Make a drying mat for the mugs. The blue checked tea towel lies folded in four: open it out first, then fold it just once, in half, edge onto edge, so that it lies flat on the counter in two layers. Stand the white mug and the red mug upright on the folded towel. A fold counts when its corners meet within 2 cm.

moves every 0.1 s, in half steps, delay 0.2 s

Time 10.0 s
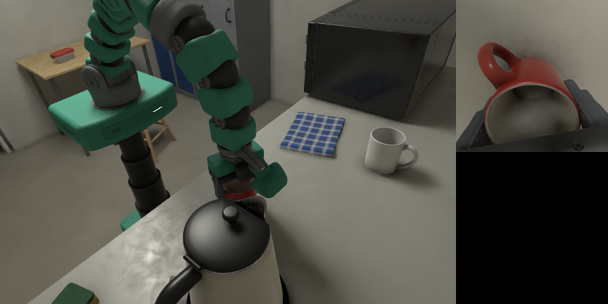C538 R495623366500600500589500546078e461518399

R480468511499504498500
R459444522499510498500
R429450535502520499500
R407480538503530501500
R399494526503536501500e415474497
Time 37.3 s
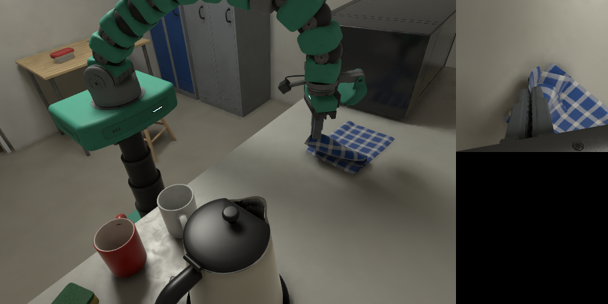C538 R546614406500600500492500600003e499521432

R444536441500464500500
R443546444501464502500
R446546447501466502500
R451542449500468500500
R458536457499478498500
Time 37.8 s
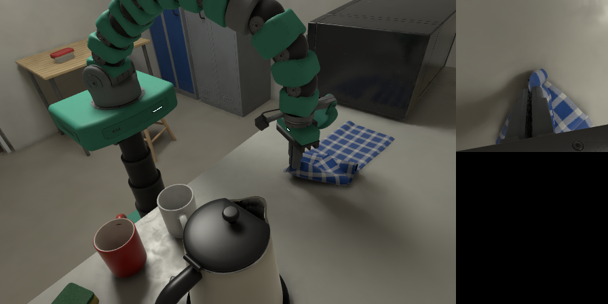C538 R530624389499600501460499592003e489523418

R466528469500488500500
R482514483500494500500
hold
R498498501
hold
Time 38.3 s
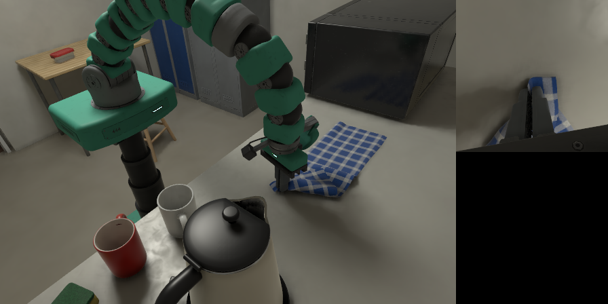C538 R522632380500600501447499585003e484528409

hold
R500498500498500501531
hold
hold
hold
R501490502
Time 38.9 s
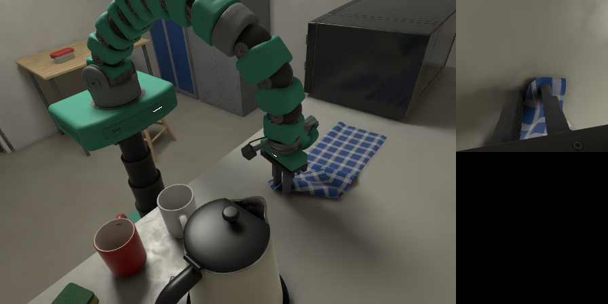C538 R522632380500600500446500584035e484528409

R506462506500504500500
R512434511500508500496
R522446516500520500500
R531476521500530500496
R539496522500536500500
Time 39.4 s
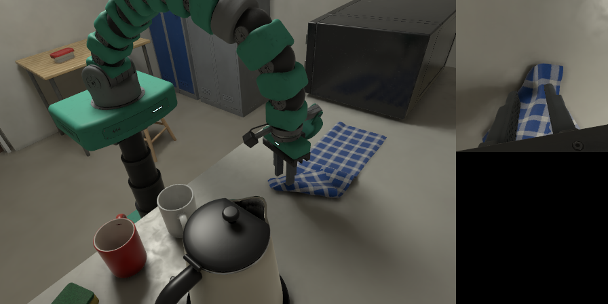C538 R523625381500600500449500586031e484523411

R540498524500536500496
R541500526500536500500
R542500530500536500496
R541498528497536499500
R543500526497536499496e530522532
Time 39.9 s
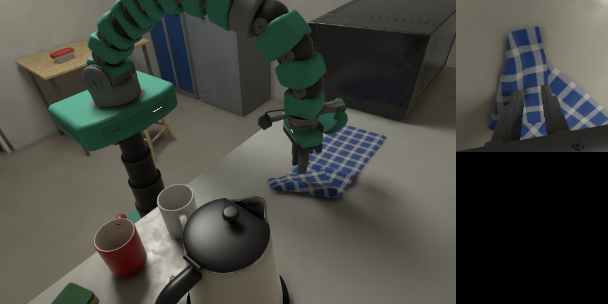C538 R534622388499600500481500598019e491525417

R541500526500536500500
R541502528500536500497
R541498526497536499500
R539498527497532499500
R524498515498520501500
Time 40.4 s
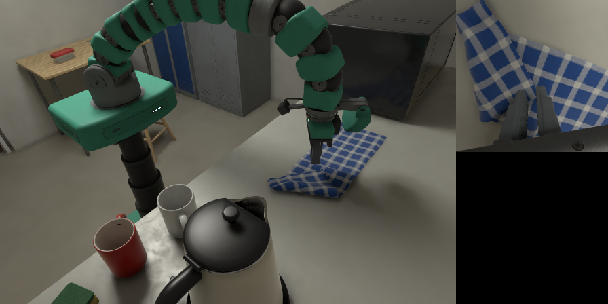C538 R546623395499600500516500599012e499530424

hold
R498498501
hold
R499502503
R501524504496500499500
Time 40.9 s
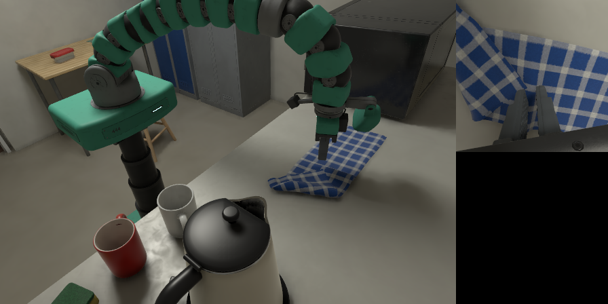C538 R550623398499600499528501596012e504533428

R503548508494500500500
R502548506
R501530502497500499500
R500512500
R501502502
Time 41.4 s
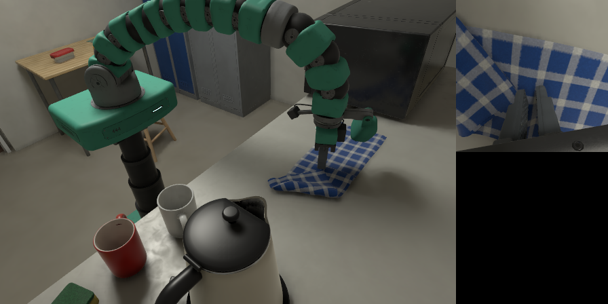C538 R551632399499600497528504596012e505538429

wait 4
R500502500
hold
R498502501
R498502494502498499524
R495502485504500499500
R492502475504500499540
R488504472504500499525
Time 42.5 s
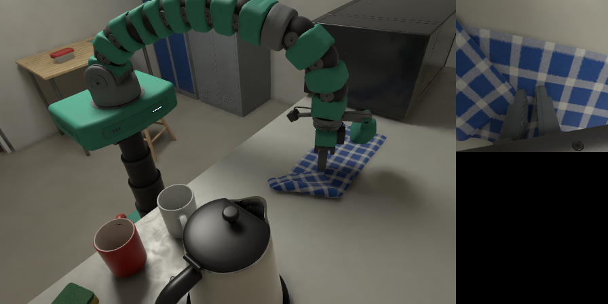C538 R551633399499600496527504596012e505539429

R488504472502500499529
R488504472
R489504474503500501525
R488504472
R492502477
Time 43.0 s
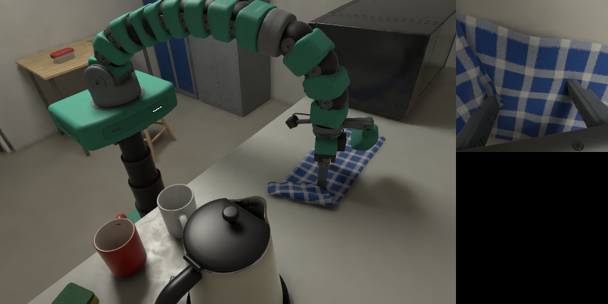C538 R549633391501600498527501596085e504541424

R494502487
hold
hold
hold
R496472495502502499490
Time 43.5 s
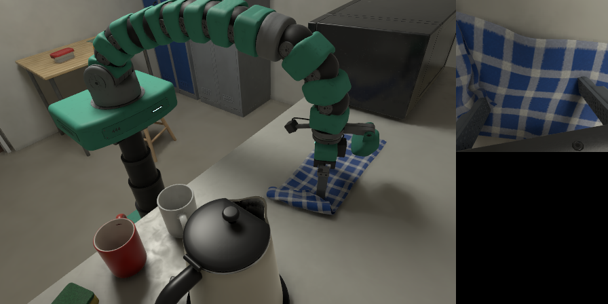C538 R548633387500600499527501596110e503543421

R494450489502506499490
R492454484502514499460
R491476480503518501460
R492490475501520502460
R492490477500518500460
R495492487500510500460
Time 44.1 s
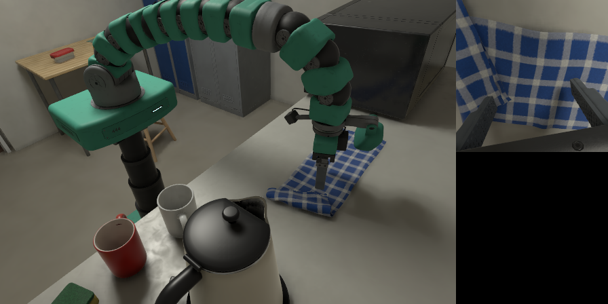C538 R547626383500600500535500594076e501539419

R496496495500504500476
hold
hold
R489504498492498503500
R481512494486498507500
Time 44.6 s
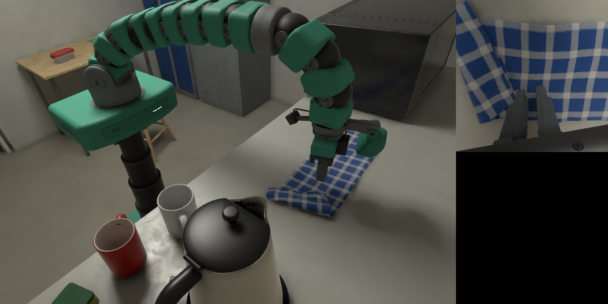C538 R546625380500600500543499590012e501541417

R484526497489498506500
R495536498
R496532499
R499516503
R499504503
